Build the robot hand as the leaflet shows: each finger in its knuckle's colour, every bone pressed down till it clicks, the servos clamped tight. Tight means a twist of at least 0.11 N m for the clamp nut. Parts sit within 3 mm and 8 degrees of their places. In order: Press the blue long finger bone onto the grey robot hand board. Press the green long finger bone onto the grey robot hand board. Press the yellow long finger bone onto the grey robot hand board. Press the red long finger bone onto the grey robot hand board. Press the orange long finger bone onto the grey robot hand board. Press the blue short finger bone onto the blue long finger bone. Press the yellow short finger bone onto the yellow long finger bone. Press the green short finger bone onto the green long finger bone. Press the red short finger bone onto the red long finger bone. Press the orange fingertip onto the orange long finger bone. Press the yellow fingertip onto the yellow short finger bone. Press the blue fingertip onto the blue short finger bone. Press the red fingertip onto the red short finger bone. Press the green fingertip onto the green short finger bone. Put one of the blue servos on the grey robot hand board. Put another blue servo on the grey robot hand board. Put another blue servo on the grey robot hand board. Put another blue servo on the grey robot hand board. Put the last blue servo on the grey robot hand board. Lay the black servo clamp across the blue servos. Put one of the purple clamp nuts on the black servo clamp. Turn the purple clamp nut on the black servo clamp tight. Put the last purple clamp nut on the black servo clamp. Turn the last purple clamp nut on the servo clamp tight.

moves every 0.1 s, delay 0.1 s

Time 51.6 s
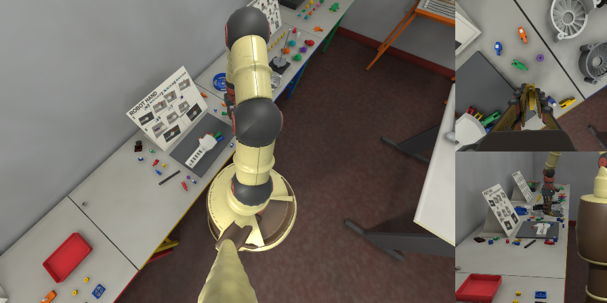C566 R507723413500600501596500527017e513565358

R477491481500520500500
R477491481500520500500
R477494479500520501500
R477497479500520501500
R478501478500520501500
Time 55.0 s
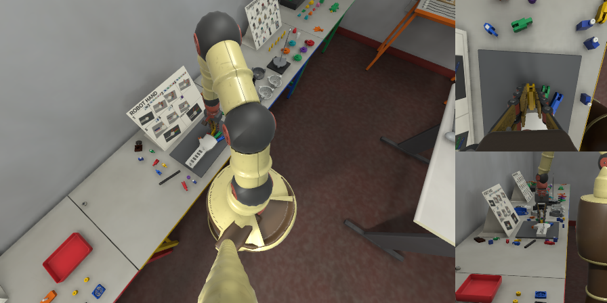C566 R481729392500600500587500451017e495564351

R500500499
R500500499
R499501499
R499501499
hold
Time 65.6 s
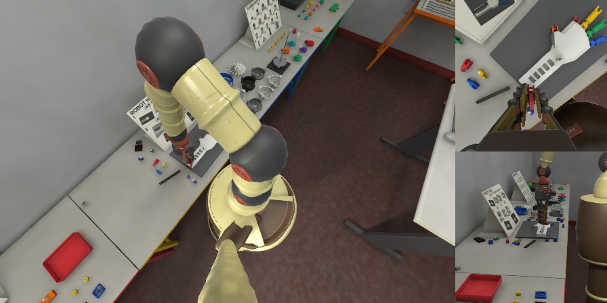C566 R450714338500600499598501522017e479547315

R519500546501513499500
R519501546501513499500
R517501546501513500500
R518500545501514500500
R519499543501514499500
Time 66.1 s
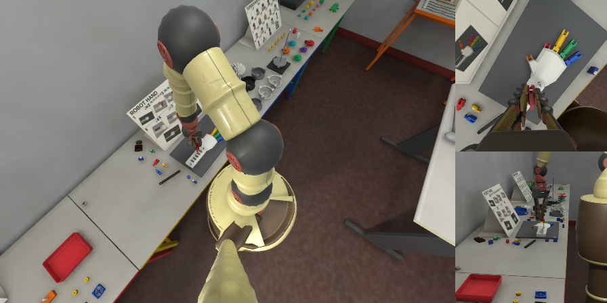C566 R459714360500600499600500500017e485550327

R519500544501513499500
R518502544501512499500
R518507543501510499500
R518513540501508499500
R517519537502506500500
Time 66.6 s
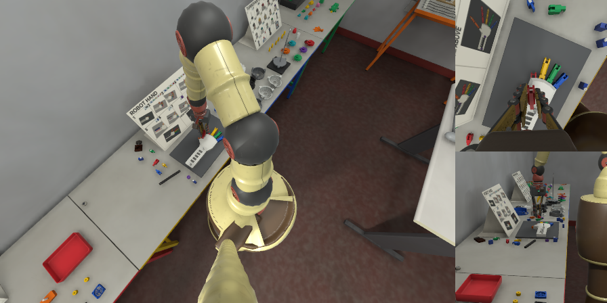C566 R468716382500600499598500478017e490554339

R515523533502505500500
R510522521
R504518509
R501509501
R500502498
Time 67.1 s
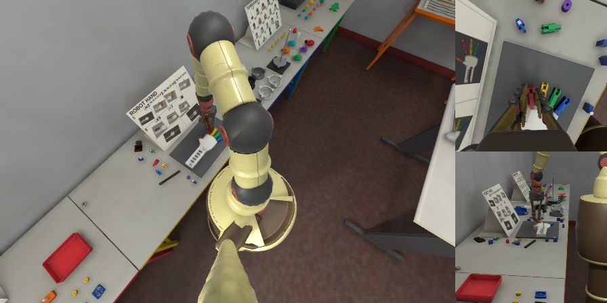C566 R474727395500600500596500472017e491564350

hold
hold
hold
hold
hold
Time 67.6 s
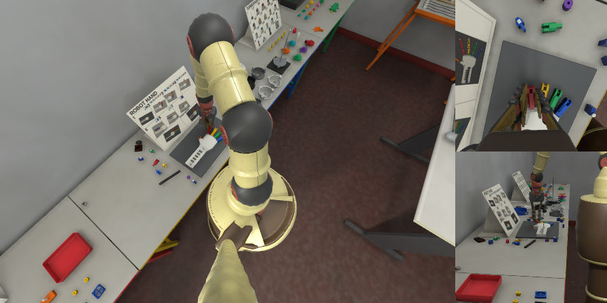C566 R474727395500600501596500472017e491565350

R500498498
R499498497
hold
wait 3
R500499499
hold
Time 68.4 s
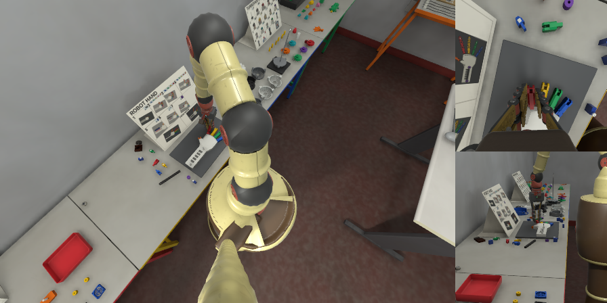C566 R473727395500600500596500472017e491565350

R499500499
R499500499
R499500499
hold
R500499498
hold
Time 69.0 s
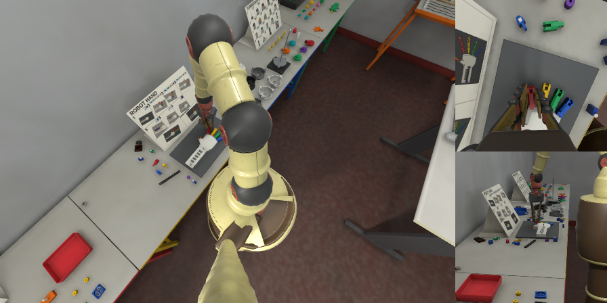C566 R473728395500600501596500472017e491565351

hold
R500498499
hold
hold
R500499499
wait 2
R501499500
R501500500
R501501499
R500501499
R500501498
